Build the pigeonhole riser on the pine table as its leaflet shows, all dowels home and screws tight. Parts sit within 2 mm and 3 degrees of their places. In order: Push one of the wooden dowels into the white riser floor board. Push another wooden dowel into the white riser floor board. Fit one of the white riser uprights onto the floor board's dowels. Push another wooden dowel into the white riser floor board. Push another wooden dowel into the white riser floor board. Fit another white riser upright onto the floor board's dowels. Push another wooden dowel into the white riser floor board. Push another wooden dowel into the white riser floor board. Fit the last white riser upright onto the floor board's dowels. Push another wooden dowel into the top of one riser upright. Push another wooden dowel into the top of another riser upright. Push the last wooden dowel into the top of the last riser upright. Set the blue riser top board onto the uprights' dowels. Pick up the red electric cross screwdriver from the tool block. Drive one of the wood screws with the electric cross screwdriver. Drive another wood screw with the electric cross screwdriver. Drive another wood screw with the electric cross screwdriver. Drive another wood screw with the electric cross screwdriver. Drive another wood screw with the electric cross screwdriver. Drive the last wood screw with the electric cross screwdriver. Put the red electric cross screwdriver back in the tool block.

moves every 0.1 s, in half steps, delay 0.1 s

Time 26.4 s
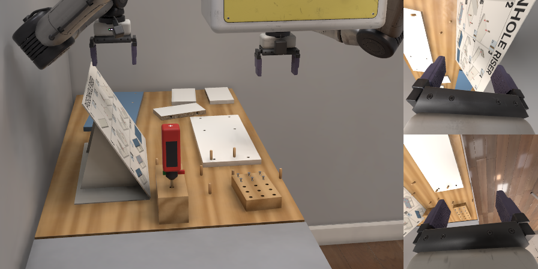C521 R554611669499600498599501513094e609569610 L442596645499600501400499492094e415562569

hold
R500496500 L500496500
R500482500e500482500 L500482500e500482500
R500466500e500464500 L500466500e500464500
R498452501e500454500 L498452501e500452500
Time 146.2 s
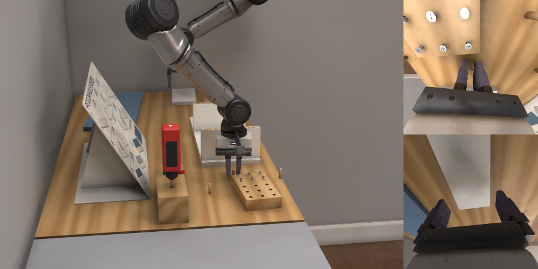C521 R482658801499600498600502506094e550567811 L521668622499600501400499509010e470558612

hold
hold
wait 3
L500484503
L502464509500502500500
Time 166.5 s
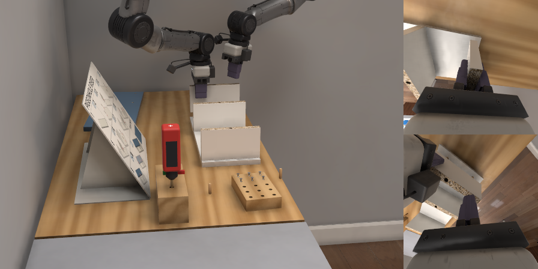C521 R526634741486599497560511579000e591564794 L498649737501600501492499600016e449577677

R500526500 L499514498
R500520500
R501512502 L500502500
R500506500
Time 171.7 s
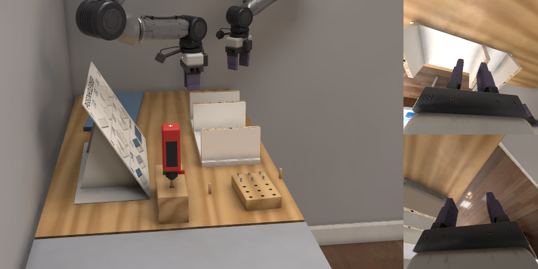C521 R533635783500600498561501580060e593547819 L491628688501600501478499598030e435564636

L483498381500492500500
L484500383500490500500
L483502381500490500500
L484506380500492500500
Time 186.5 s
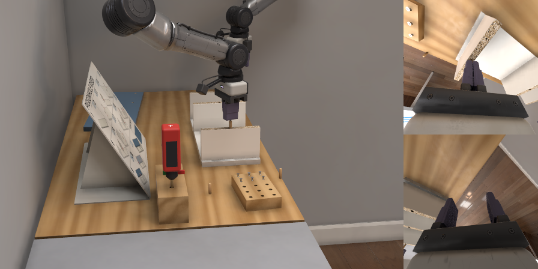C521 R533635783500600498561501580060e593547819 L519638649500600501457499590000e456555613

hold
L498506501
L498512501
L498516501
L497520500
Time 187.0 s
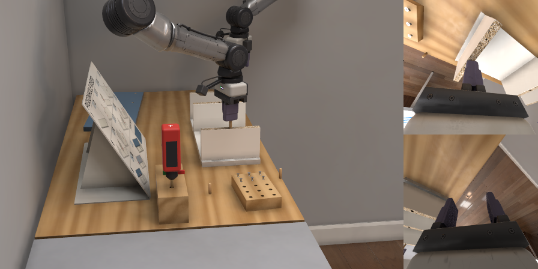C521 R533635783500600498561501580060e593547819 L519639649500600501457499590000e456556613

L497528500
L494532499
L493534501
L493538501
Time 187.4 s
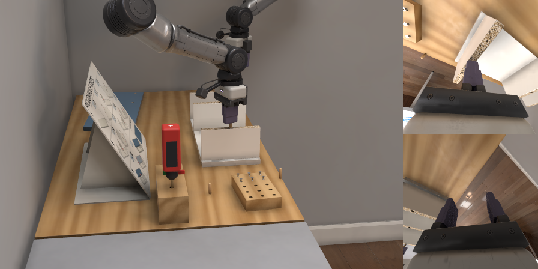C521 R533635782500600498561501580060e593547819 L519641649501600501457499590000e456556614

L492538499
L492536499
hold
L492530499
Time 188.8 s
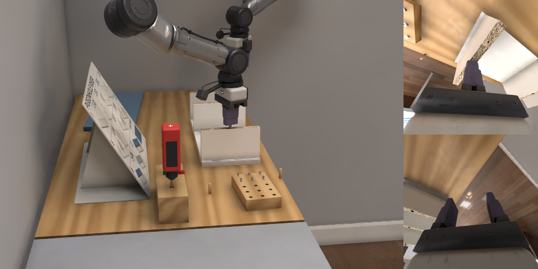C521 R533635783500600498561501580060e593547819 L520641648500600501457499590000e457557613

L569526445
L574542436
L580548434
L583546434
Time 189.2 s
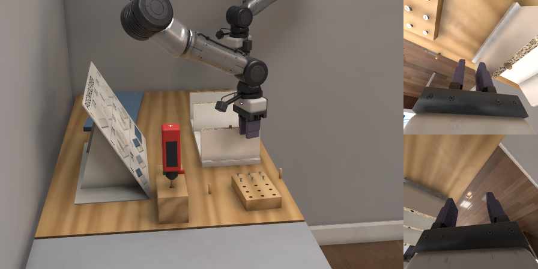C521 R533635783500600498561501580060e593547819 L534648636500600501457499590029e467558613

L578546438
L572544443
L553534458e561512528
L536522474e540508522
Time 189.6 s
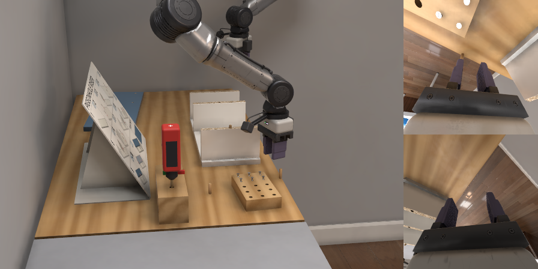C521 R533635783500600498561501580060e593547819 L550657624500600502457499590030e484560616

L513512490
L503504495
hold
hold
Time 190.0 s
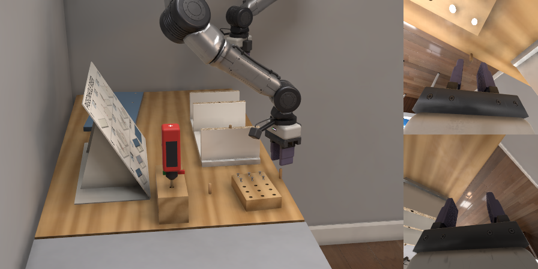C521 R533635783500600498561501580060e593547819 L553659621500600501457499590030e489561619

hold
L498508501
L497518500
L496530501
L496536501
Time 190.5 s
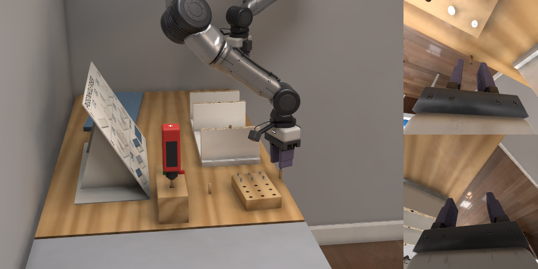C521 R533635783500600498561501580060e593547819 L552662621501600501457499591030e490561620

L497532500
L500522500
L502510499
L500504500
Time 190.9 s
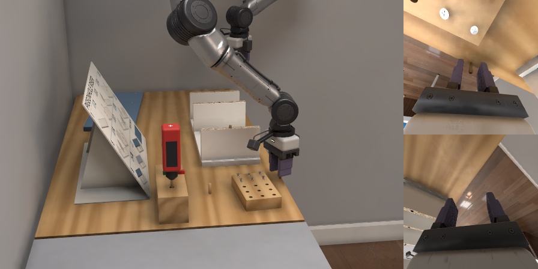C521 R533635783500600498561501580060e593547819 L552668621501600501457499591030e494563624

hold
L500500500500500500470
hold
hold
hold
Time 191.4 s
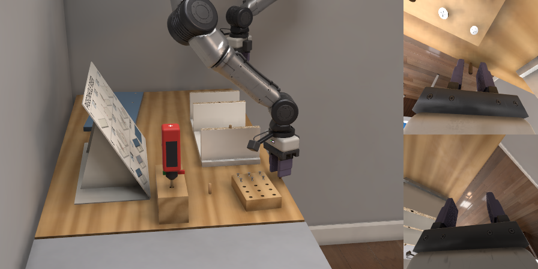C521 R533635783500600498561501580060e593547819 L552668621501600501457499590024e494564625

hold
hold
hold
hold
L498486501
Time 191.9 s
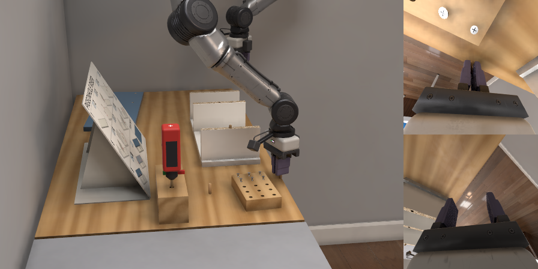C521 R533635783500600498561501580060e593547819 L552668621501600501457499590006e494564625

L498468507
L491438520
L484414535e441480455
L479402545
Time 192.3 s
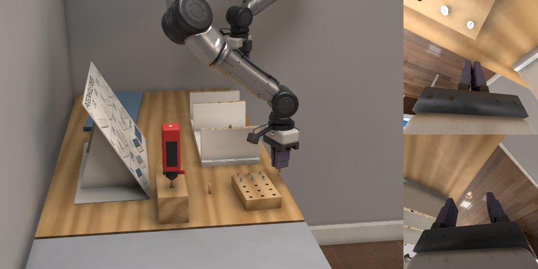C521 R533635783500600498561501580060e593547819 L552661623501600501457499590006e489561620

L477404551
L474418564
L467438574
L461464589
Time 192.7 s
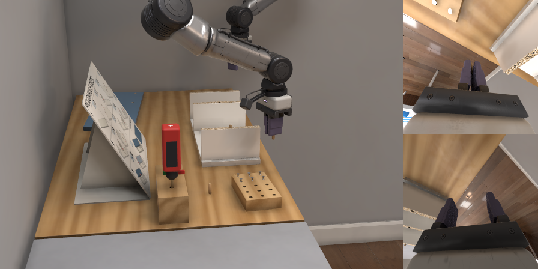C521 R533635782500600498560501580060e593547819 L547641634501600501457500590006e478557612

L457484598e473522527
L453496606e476530537
L452498610e479532542
L452498607
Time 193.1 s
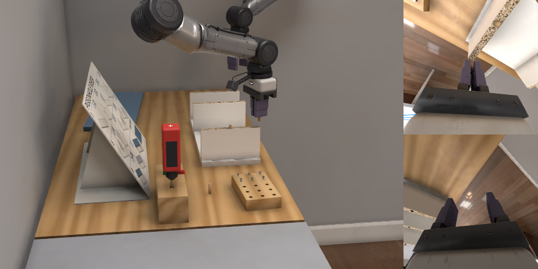C521 R533635783500600498561501580060e593547819 L538636653501600501457499591006e472560616

L452500607
L452502607
L455502607
L453502606
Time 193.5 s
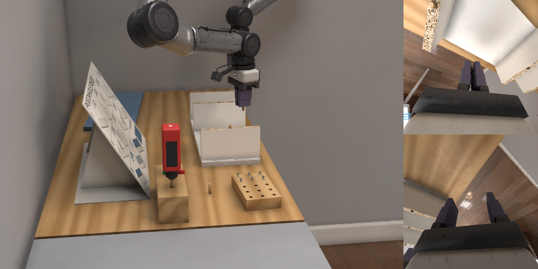C521 R533635783500600498561501580060e593547819 L529636676501600501457499590006e469567626

L455500604
L457500600e485528568
L462502591
L469502568
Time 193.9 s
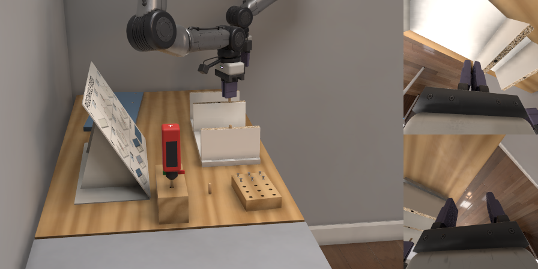C521 R533635783500600498561501580060e593547819 L520636698501600501457499590006e467573639

L481500543
L491498520
hold
L500500500
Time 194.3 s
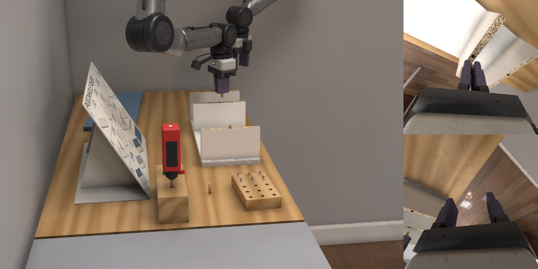C521 R533635783500600498561501580060e593547819 L515636708501600501457499590006e465575646

hold
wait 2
L492510499
L486520498
L486522498
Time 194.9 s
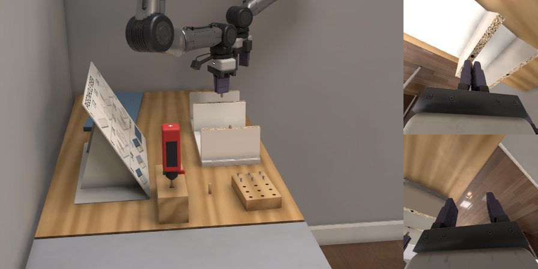C521 R533635783500600498561501580060e593547819 L515637708501600501457499590006e465575646

L494518499
L500516500
L500516503
L498510501
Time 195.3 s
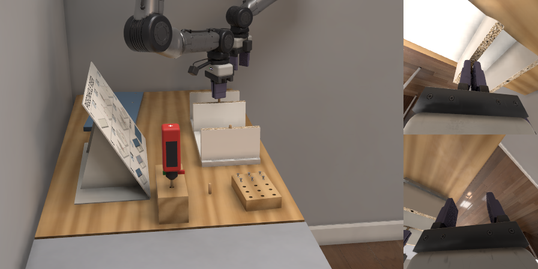C521 R533635783500600498561501580060e593547819 L513641708501600501457499591006e464575646

L498506501
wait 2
L500506500
L501508502
L500510500
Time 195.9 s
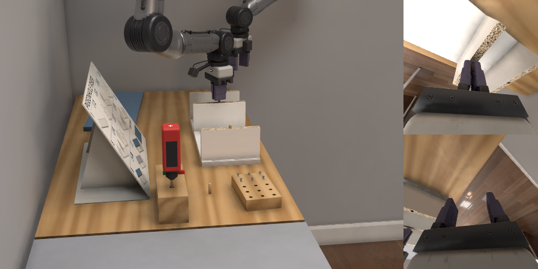C521 R533635782500600498561501580060e593547819 L513642708501600501457499590006e464575647

L500512500500500500515
L497512500500500500510
hold
hold
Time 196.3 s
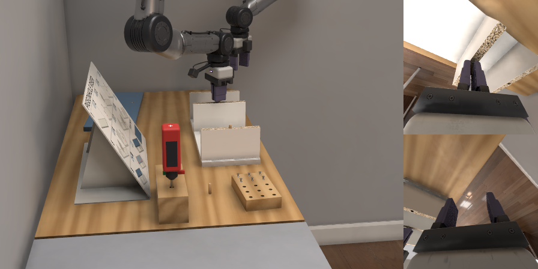C521 R533635783500600498561501580060e593547819 L513643708501600501457499591012e464575647

L503500500
L503494500
L502486499
L500474500
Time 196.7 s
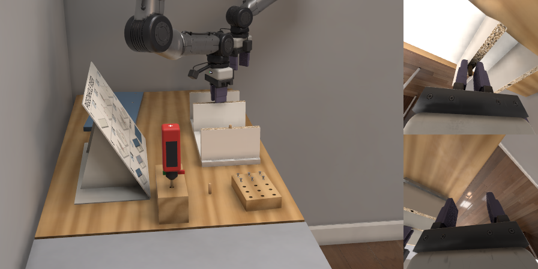C521 R533635783500600498561501580060e593547819 L513643708501600501457499590016e464576647

L498468501
L500476503
hold
hold
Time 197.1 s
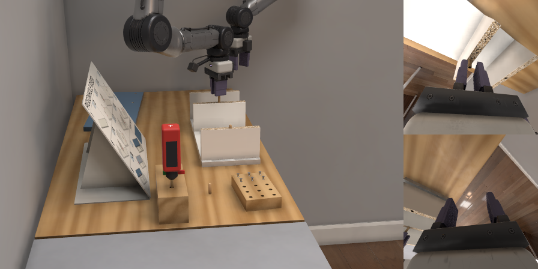C521 R533635783500600498561501580060e593547819 L513638709501600501457499591016e464575646

L500500500500500500484
hold
hold
hold
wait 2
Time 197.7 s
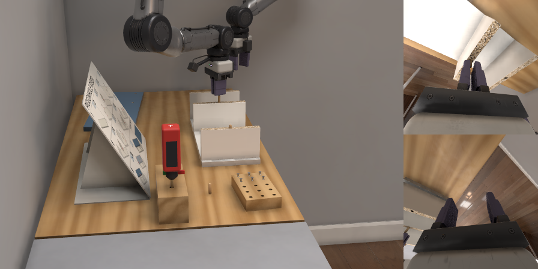C521 R533635783500600498561501580060e593547819 L513638709501600501457499591003e464575646

L500502500
L500506500
L500512500
L499518498
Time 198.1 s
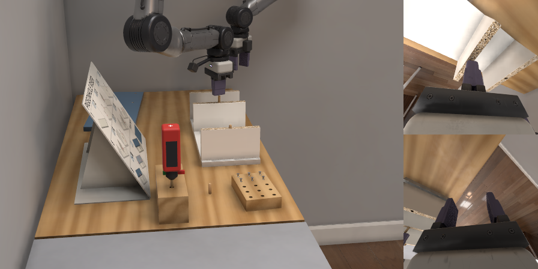C521 R533635783500600498561501580060e593547819 L513638709501600501458499591000e464575646

L497520500
L496530498
L496534498
L495536497
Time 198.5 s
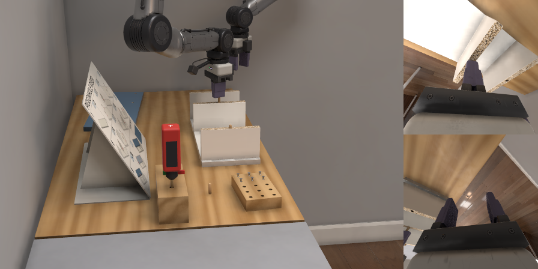C521 R533635782500600498561501580060e593547819 L513640709501600502458499591000e464575646

L495538497
L495538494
L495536494
hold
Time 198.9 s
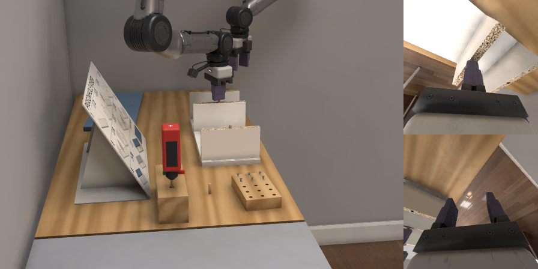C521 R533635782500600498561501580060e593547819 L513642709502600502457499591000e464575647

hold
L498522497
L499514498
L500512500
hold
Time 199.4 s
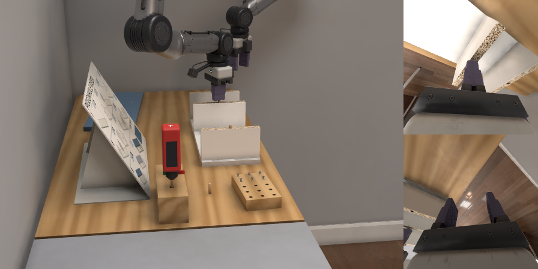C521 R533635782500600498561501580060e593547819 L513642709501600502458499591000e464576647

hold
L503502500
L501492494498500501530
L497482461500494500500
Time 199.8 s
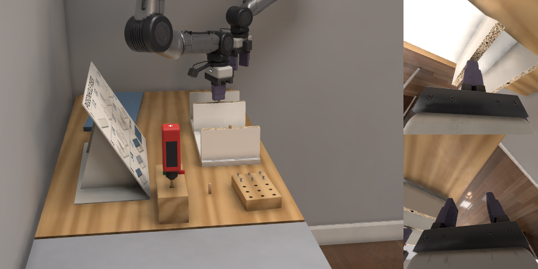C521 R533635783500600498561501580060e593547819 L513642709501600501457499590000e464576647

L494478421500488500500
L492486389500482500500
L491496379500480500500
L492500374500478500500
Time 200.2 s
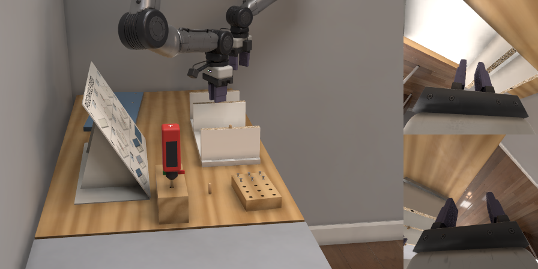C521 R533635782500600498561501580060e593547819 L511639692500600501449499586025e462571635

L491500369500478500500e475442413
L492498371500478500500
L489498373500480500500
L489498373500480500500
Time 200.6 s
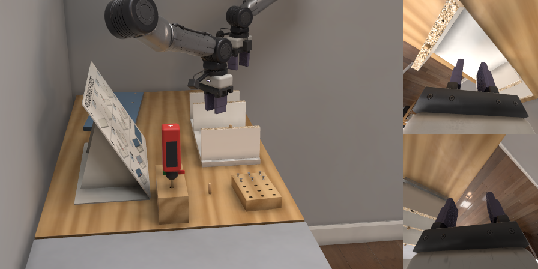C521 R533635783500600498561501580060e593547819 L509638665500600501436499577030e457559616

L488500372500480500500
L492502374500478500500
L492504377500478500500
L491508379500480500500
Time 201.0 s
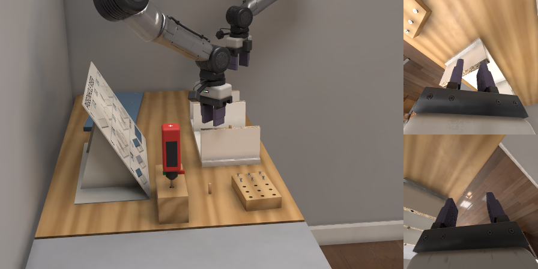C521 R533635783500600498561501580060e593547819 L507638639500600501425499566030e453545603

L488516382500480500500e493460475
L490534391500478500500e504480486
L492554399498478501500
L496576411498480501500
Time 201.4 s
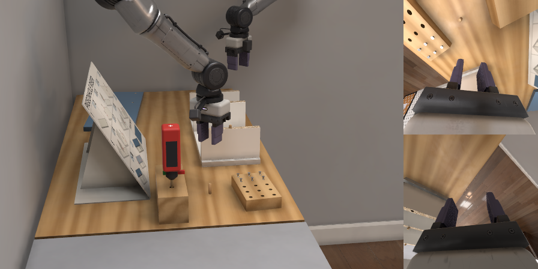C521 R533635783500600498561501580060e593547819 L505644615500600502416499554030e452536597

L497584426500482500500
L496568447500486500500
L497542467499490498500
L498518484
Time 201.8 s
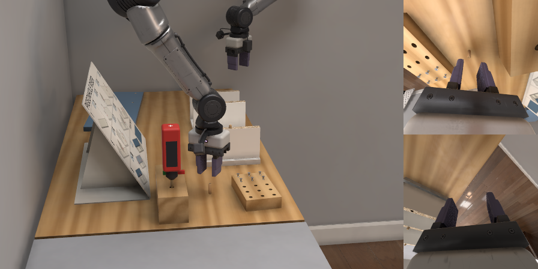C521 R533635783500600498561501580060e593547819 L504659601499600502410499544030e461541598

hold
hold
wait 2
L503508500
L506516501
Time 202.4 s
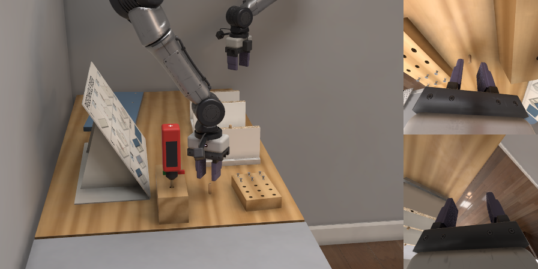C521 R533635783500600498561501580060e593547819 L504660600500600501409499543030e463542599

L505528503
L504536502
L501532502
L503518500
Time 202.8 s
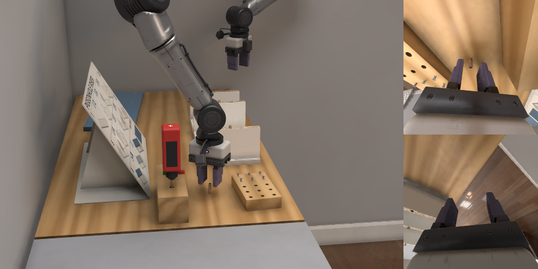C521 R533635783500600498561501580060e593547819 L505665600500600501410499543030e466546602

L499508498
hold
hold
L500500500500498500470
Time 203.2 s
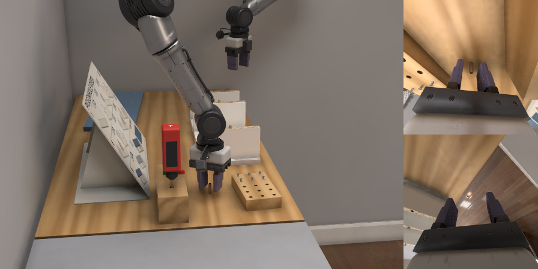C521 R533635783500600498561501580060e593547819 L505668600500600501410499543030e468548603

hold
hold
hold
hold
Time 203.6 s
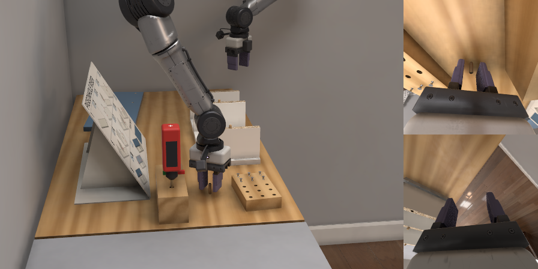C521 R533635783500600498561501580060e593547819 L505668600500600501409499542023e468548603

hold
hold
hold
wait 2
L501484504
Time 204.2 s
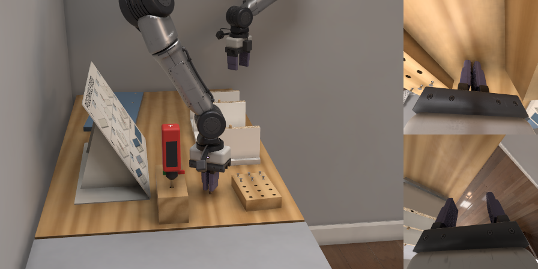C521 R533635783500600498561501580060e593547819 L505668600500600501409499542006e468548603

L500464510
L501438530e457466475
L503420552e447460475
L502410567
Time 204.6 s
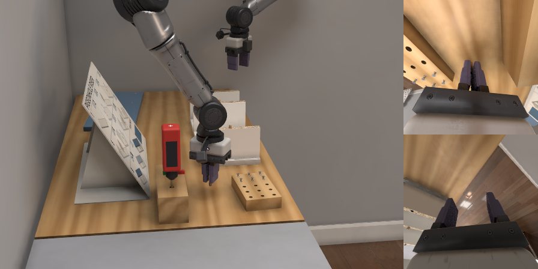C521 R533635782500600498560501580060e593547819 L505661603500600501409499542006e463544600

L500410571
L500420581
L501434591
L502454603
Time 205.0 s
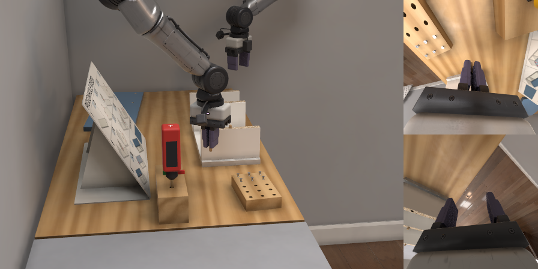C521 R533635782500600498561501580060e593547819 L506642617500600501409500542006e454536596

L501472611
L503488620
L506496623e518558539
L506500623
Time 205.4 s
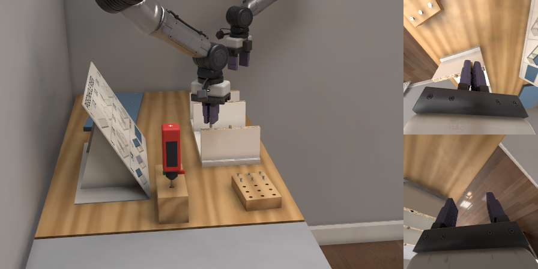C521 R533635783500600498561501580060e593547819 L506635640500600501409500542006e454540599

L504502622
L506504620
L506502623
L504500622
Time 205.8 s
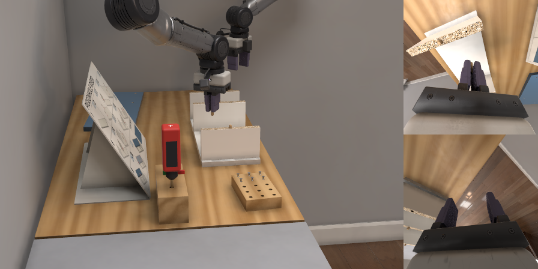C521 R533635783500600498561501580060e593547819 L508636665500600501409499542006e460554609

L503500620
L503500620e527558583
L503500620e525554590
L503500620
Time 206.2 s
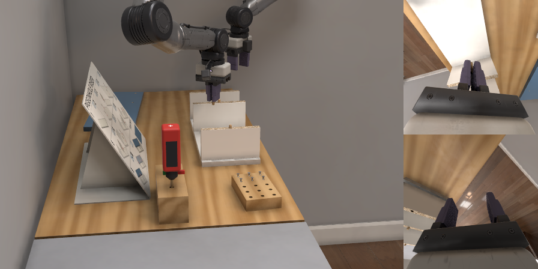C521 R533635783500600498561501580060e593547819 L509636690500600501409499542006e466566625

L503500620
L502502621
L502502621
L502502616
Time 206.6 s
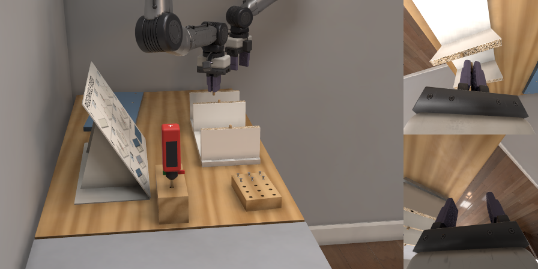C521 R533635783500600498561501580060e593547819 L510636715500600501409499542006e472575645

L503500604
L504500579
L503500552
L501502524
